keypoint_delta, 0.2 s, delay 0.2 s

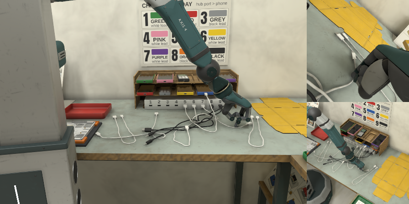R 287 344 845, 0 99 10, 100 0 -3, 0, tips 21 44 80, 17 48 124, 6 44 74. Base. Camera 1178, -1 29 96, 100 3 0

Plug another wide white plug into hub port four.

R490500477500500500500500499t500500500i500500500m500500500 B500500500
